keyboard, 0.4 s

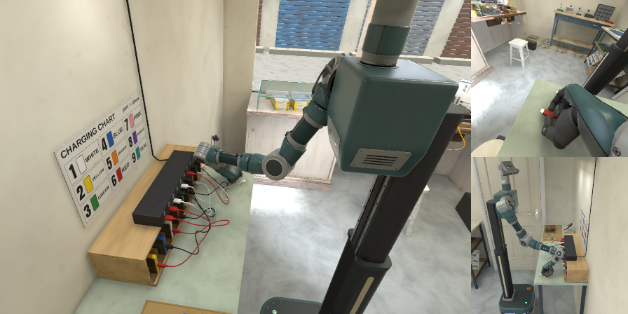R 9 728 966, 6 91 42, 98 3 -21, 1, tips 18 34 106, 18 58 108, 7 43 68, -10 41 61, -21 40 55. Base. Camera 731, 2 54 84, 100 -3 0

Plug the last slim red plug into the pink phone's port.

> a1 r17 q4 x1 thumb -1 -3 1 index 0 4 1 middle 0 1 -3 ring -1 1 -2 little -1 1 -3
